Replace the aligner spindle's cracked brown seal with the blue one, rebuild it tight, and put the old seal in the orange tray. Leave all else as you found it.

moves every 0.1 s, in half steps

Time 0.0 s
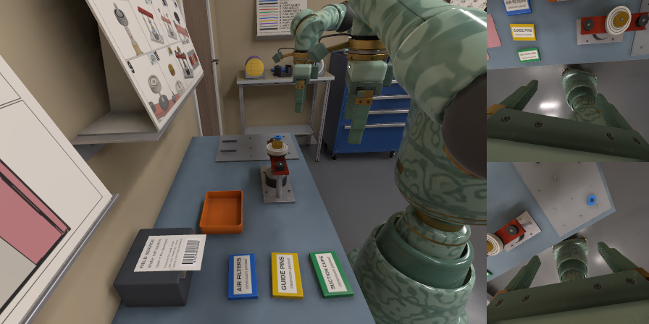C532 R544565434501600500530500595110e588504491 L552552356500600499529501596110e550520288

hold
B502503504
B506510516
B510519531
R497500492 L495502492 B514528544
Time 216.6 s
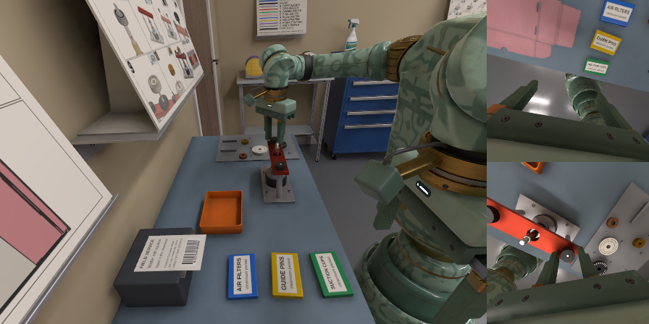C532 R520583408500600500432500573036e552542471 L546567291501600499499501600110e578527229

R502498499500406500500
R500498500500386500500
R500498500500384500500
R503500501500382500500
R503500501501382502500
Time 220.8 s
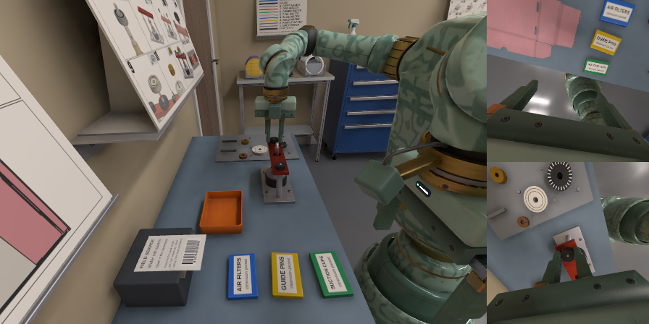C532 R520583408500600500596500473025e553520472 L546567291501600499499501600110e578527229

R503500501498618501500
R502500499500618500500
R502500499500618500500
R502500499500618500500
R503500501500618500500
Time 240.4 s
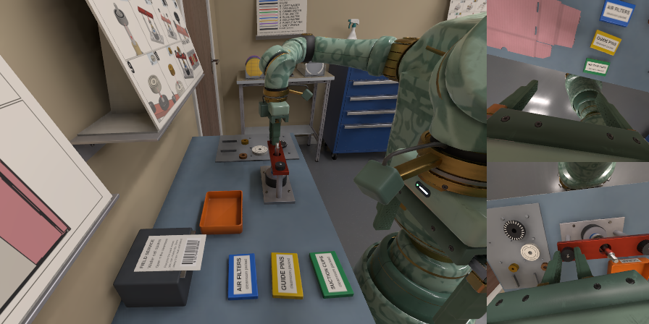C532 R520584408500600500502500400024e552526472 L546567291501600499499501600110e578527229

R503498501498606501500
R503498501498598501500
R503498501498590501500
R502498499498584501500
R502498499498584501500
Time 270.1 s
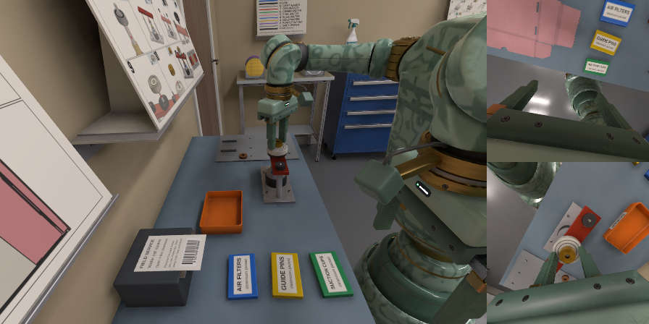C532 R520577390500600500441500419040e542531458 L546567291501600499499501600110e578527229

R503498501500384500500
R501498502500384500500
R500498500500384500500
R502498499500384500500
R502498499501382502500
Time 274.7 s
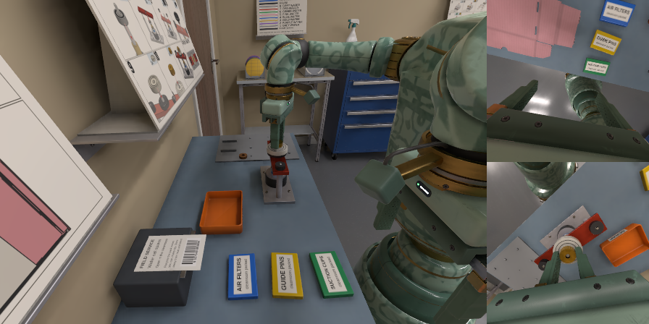C532 R520577390500600500447500415029e542529458 L546567291501600499499501600110e578527229

R502498499498618501500
R500500500498618501500
R500500500498618501500
R500500500498618501500
R500500500498618501500
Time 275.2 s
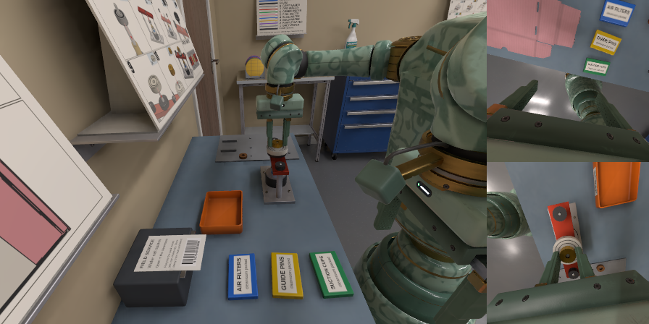C532 R520577390500600500400500509029e542537457 L546567291500600499499501600110e578527229

R500500500498618501500
R500500500498608501515
R500500500498568501511
R500500500498526501500
hold
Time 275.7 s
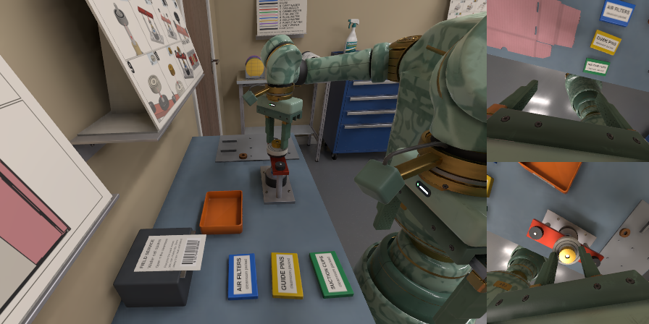C532 R520577391499600500433500574040e542543456 L546567291501600499499501600110e578527229

R502498499500490500500
R502498499502450499500
R500498500502408499500
R500500500500386500500
R503498501500382500500e501476508
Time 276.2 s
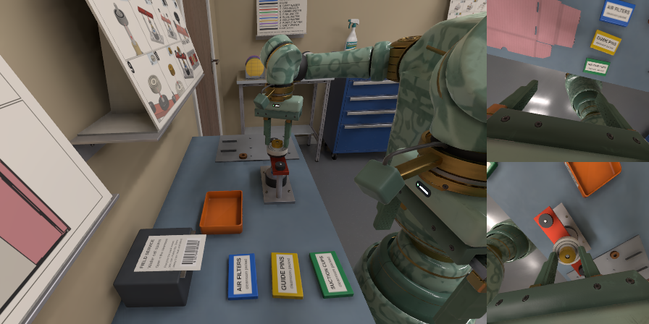C532 R520577390500600500404500526040e542538457 L546567291501600499499501600110e578527229

R503498501500382500500
R502498499500382500500
R500498500500382500500
R500498500501382502500
R501500502501384502500
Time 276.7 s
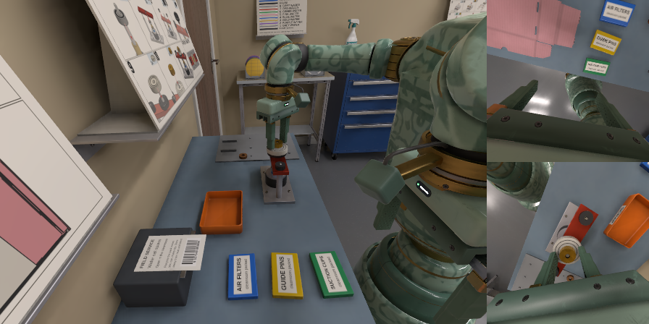C532 R520577390500600500433500426040e542530458 L546567291501600499499501600110e578527229

R503500501502382499500
R502498499502384499500
R502498499500384500500
R503498501500384500500
R501498502500382500500
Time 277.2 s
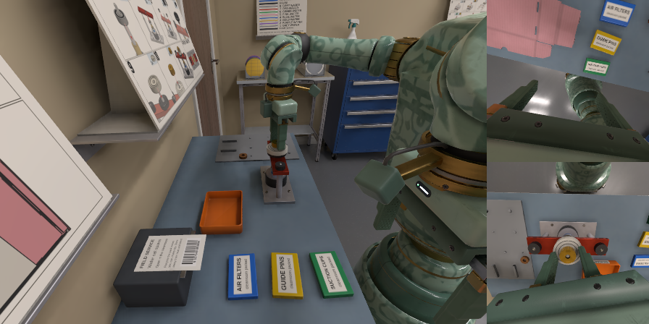C532 R520577390500600500534500406040e543523459 L546567291501600499499501600110e578527229

R500498500500382500500
R500500500500382500500
R502500499500382500500
R502498499500382500500
R500498500500384500500
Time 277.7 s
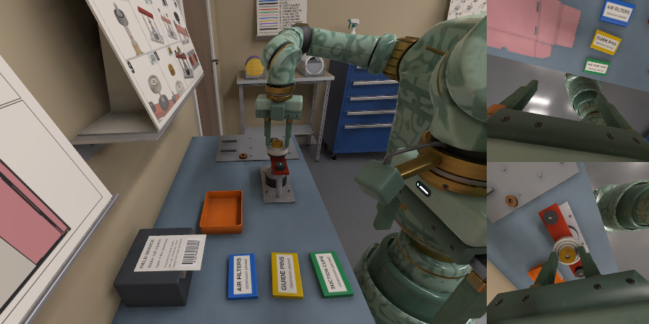C532 R520577390500600500599500488040e544517458 L546567291501600499499501600110e578527229

R501498502501384502500
R501498502501382502500
R502498499502382499500
R500498500502382499500
R500500500502382499500
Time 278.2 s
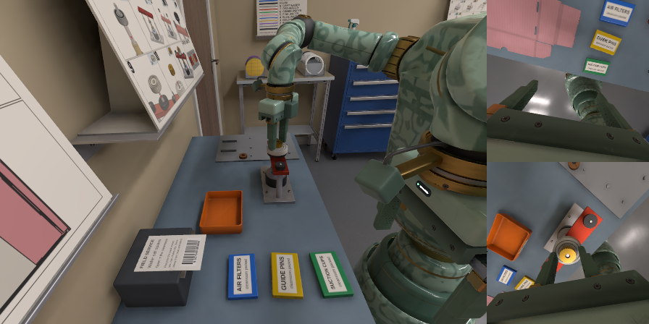C532 R520577390500600500556500583040e544512458 L546567291501600499499501600110e578527229

R500500500500382500500
R502498499500390500484
R503498501500430500500
hold
hold
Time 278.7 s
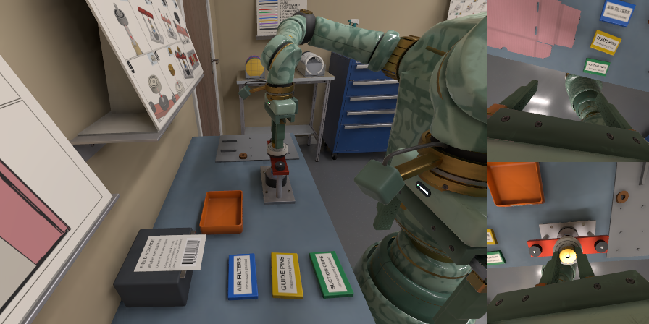C532 R520577390500600500485500599029e545509457 L546567291501600499499501600110e578527229

hold
R503500501500500500494
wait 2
R503500501500550500500
R503500501500598500500
R503500501500618500500
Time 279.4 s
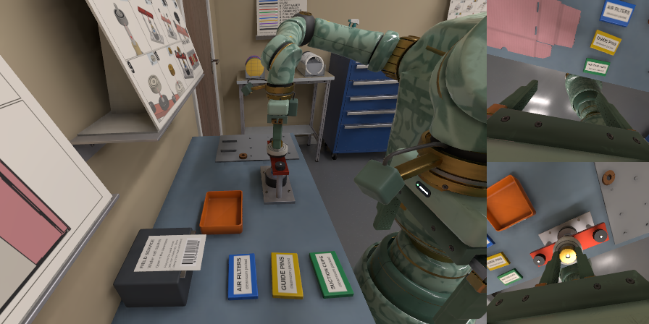C532 R520577390500600500529500596029e545511457 L546567291501600499499501600110e578527229

R503500501500620500500
R502500499498620501500
R502500499498618501500
R502500499498618501500
R502500499498620501500
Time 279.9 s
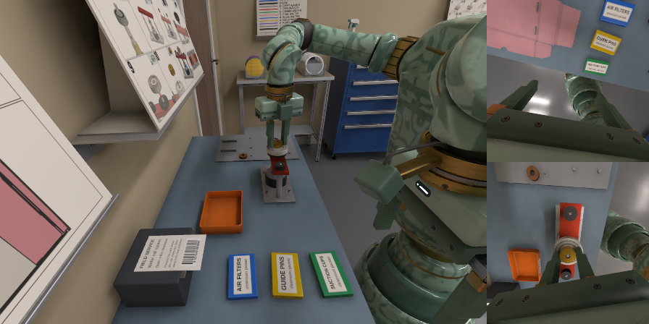C532 R520577390500600501599500517029e544515458 L546567291501600499499501600110e578527229

R502500499498620501500
R502500499498618501500e498528505
R500500500498618501500
R500500500498618501500
R500500500499618503500
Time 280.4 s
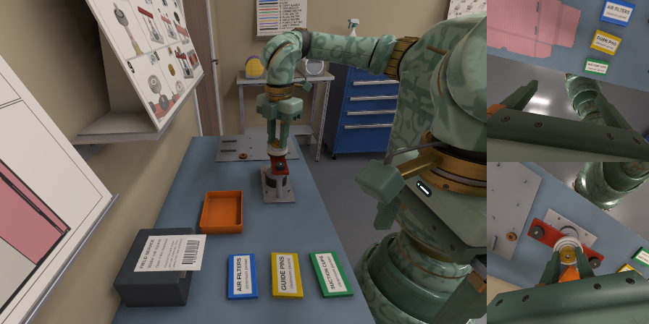C532 R520577390500600500560500420029e543521458 L546567291501600499499501600110e578527229

R500500500499618503500
R500500500498618501500
R500500500498618501500
R500500500498618501500
R500500500498618501500
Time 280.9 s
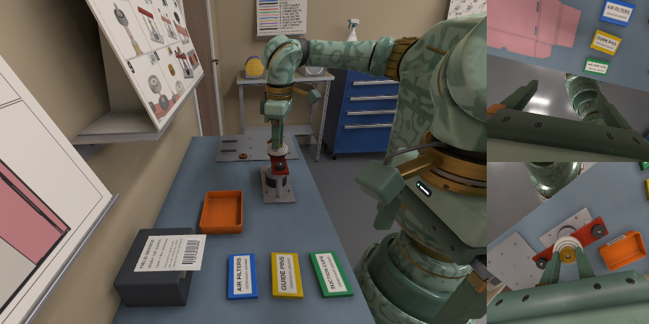C532 R520577390500600500456500410029e542527458 L546567291501600499499501600110e578527229

R500500500498618501500
R500500500498618501500e499536496
R500500500498616501500
R500500500498618501500
R500500500498618501500
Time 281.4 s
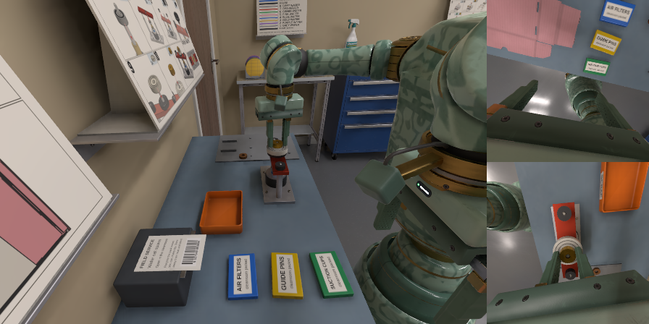C532 R520577390500600500400500498029e542535457 L546567291501600499499501600110e578527229

R500500500498618501500
R500500500498618501500
R500500500500610500515
R500500500500568500512
R500500500498524501500
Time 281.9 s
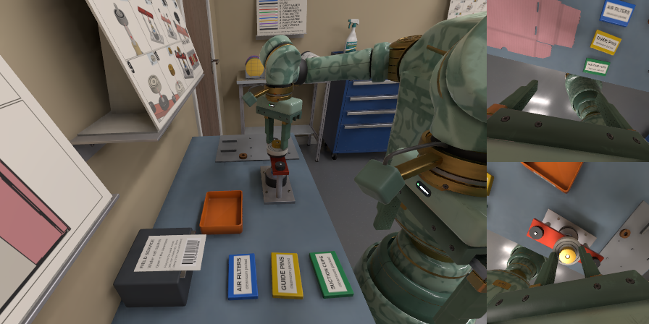C532 R520577390500600500433500574041e542542456 L546567291501600499499501600110e578527229

hold
R503498501501492502500
R503498501501452502500
R502500499500408500500
R500500500502386499500
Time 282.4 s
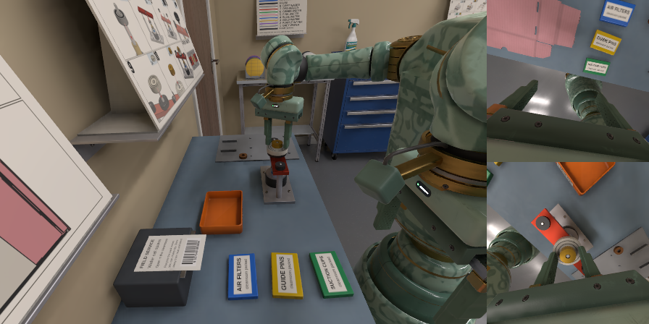C532 R520577390500600500407500537041e542540457 L546567291501600499499501600110e578527229

R500498500502382499500
R500498500500382500500
R503498501500382500500
R503498501500382500500e502478506
R500498500500382500500
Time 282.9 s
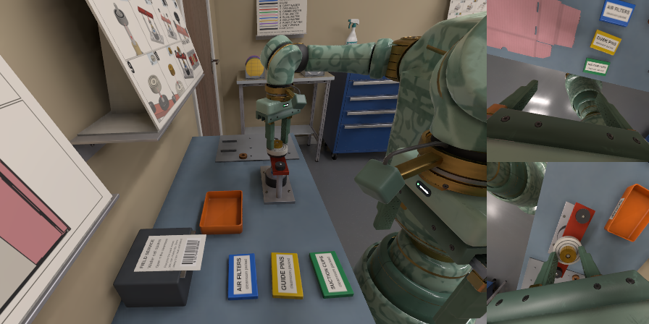C532 R520577390500600500425500434041e542532458 L546567291501600499499501600110e578527229

R500498500500382500500
R502498499500382500500
R503498501500384500500
R501500502500384500500
R500500500500384500500
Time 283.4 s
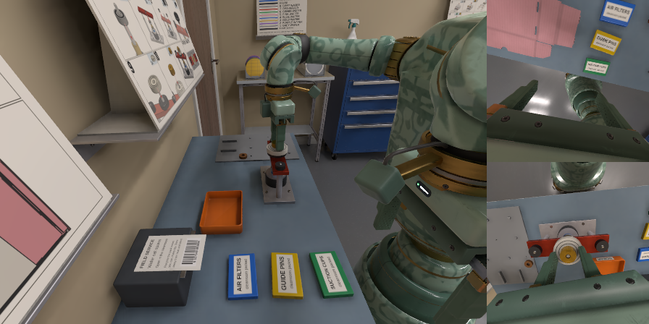C532 R520577390500600500524500403041e543524459 L546567291501600499499501600110e578527229

R502498499500382500500
R502498499500382500500
R501498502500382500500
R500498500500382500500
R500498500500382500500
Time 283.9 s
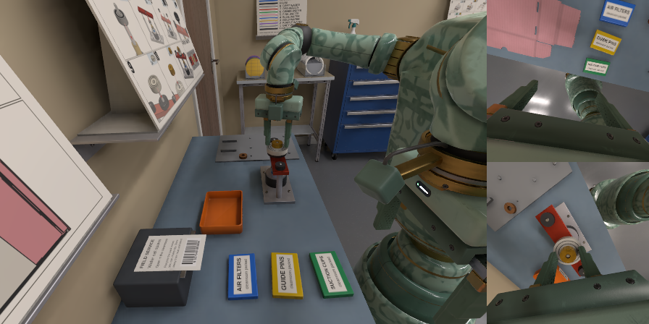C532 R520577390500600500597500477041e543518458 L546567291501600499499501600110e578527229

R502500499500384500500
R503500501500384500500
R503498501500382500500
R500498500500382500500
R500498500500382500500
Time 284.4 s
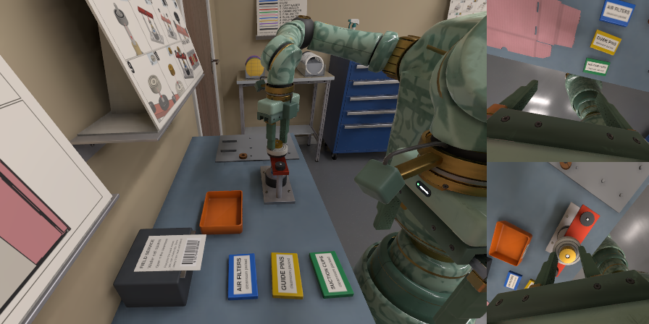C532 R520577390500600500565500576041e544513458 L546567291501600499499501600110e578527229

R500498500500382500500
R500500500501382502500
R502500499503390501483
R502498499502430499500
hold
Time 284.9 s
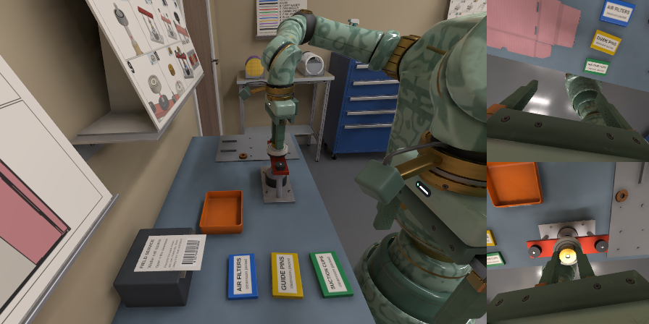C532 R520577390500600500485500599029e545509457 L546567291501600499499501600110e578527229

hold
hold
R500498500500500500493
R500498500500500500504
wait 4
R500498500498548501500
R500498500498598501500
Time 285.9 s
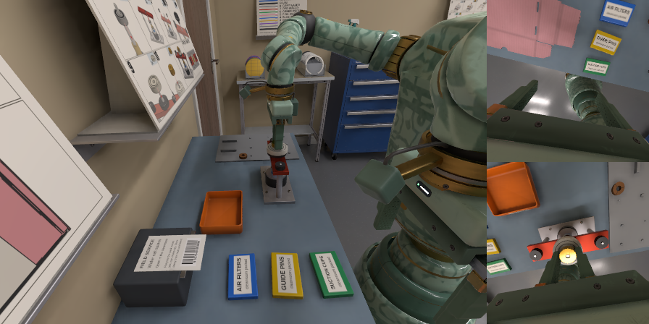C532 R520577390500600500509500600029e545510457 L546567291501600499499501600110e578527229

R500498500498616501500
R500498500498618501500
R500498500498618501500
R500498500498618501500
R501498502498618501500
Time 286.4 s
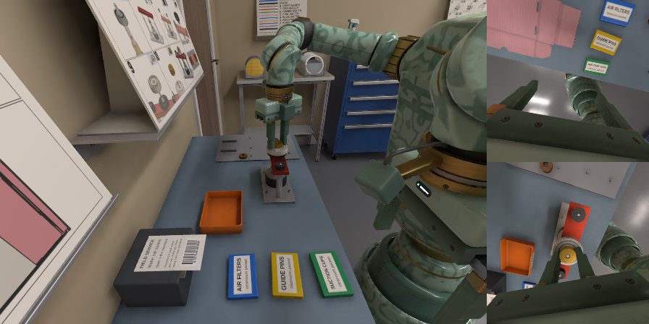C532 R520577390500600500593500538029e544514458 L546567291501600499499501600110e578527229

R501498502498618501500
R501498502498618501500
R500498500501618502500
R501498502500618500500e496526501
R501498502498618501500
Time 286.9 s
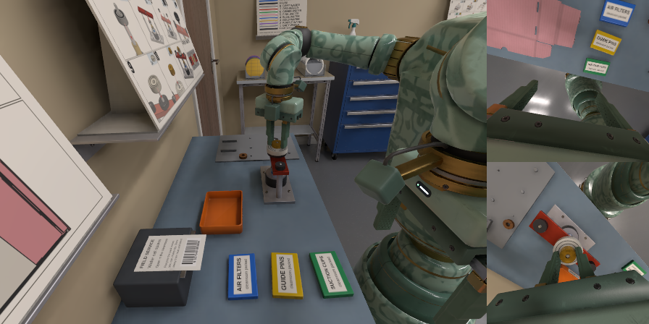C532 R520577390500600500576500435029e543520459 L546567291501600499499501600110e578527229

R501498502498618501500
R501498502500618500500
R500498500500618500500
R502498499500616500500
R502498499500616500500
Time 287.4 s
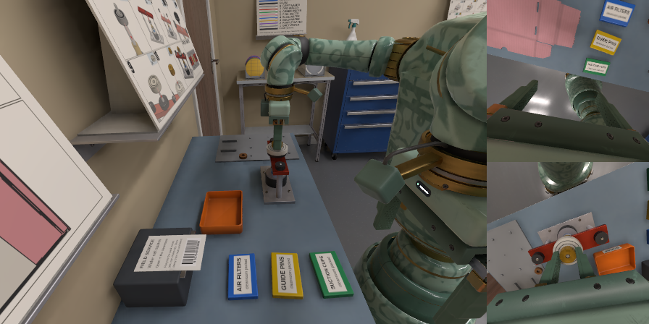C532 R520577390500600500477500403029e543526459 L546567291501600499499501600110e578527229

R502498499498618501500
R500498500498618501500
R500498500498618501500
R500498500498618501500
R500498500498618501500
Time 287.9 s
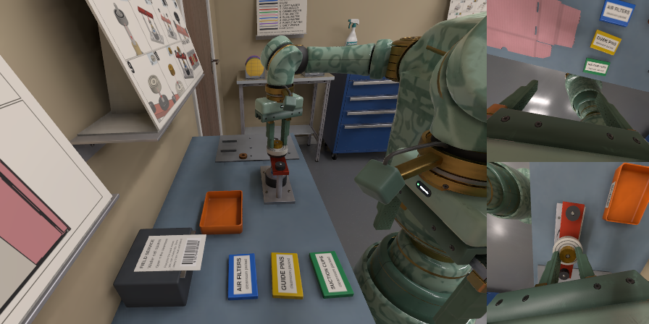C532 R520577390500600500403500476029e542533458 L546567291501600499499501600110e578527229

R500498500498618501500
R500498500498618501500e500538494
R500498500498618501500
R500498500498610501515
R500498500498568501511
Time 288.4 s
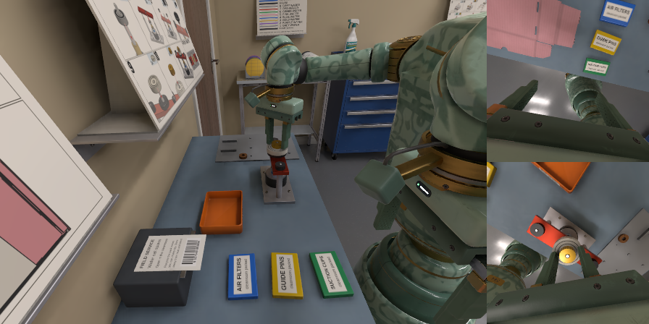C532 R520577391499600500430499571041e542541456 L546567291501600499499501600110e578527229

R502500499497524499500
hold
R502500499500492500500
R502498499501450502500
R502498499500406500500
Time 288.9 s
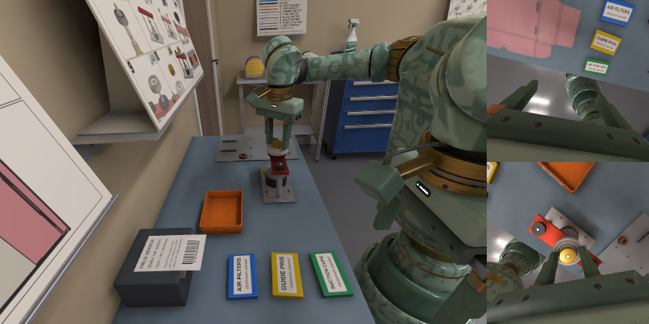C532 R520577390500600500417500556040e542541456 L546567291501600499499501600110e578527229

R501498502502386499500
R501500502502382499500
R500498500500382500500
R502498499500382500500
R500498500501382502500
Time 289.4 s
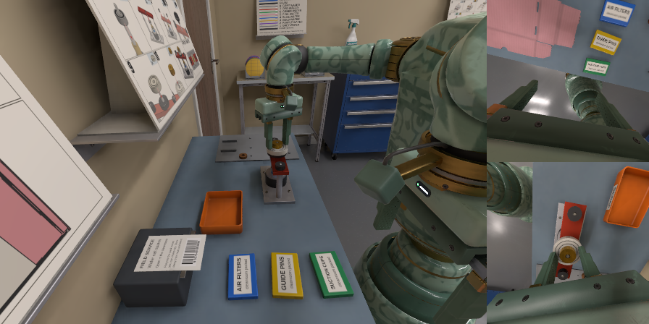C532 R520577390500600500412500452040e542533458 L546567291501600499499501600110e578527229

R500498500500382500500
R503498501500384500500
R503500501500384500500
R503500501500384500500
R500498500500384500500
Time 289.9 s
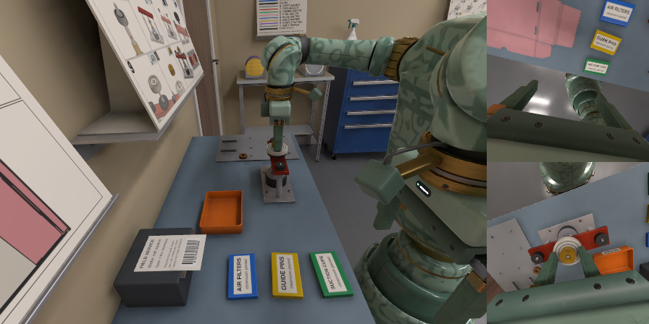C532 R520578390500600500502500400040e543525459 L546567291501600499499501600110e578527229

R500498500500382500500
R500498500500382500500
R500498500501382502500
R502498499501382502500
R502498499500382500500
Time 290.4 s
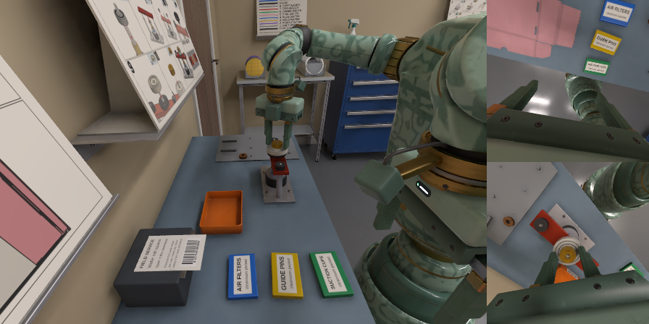C532 R520577390500600500590500457040e543519459 L546567291501600499499501600110e578527229

R501498502502384499500
R501498502502384499500
R502500499500382500500
R500500500500382500500
R501498502500382500500
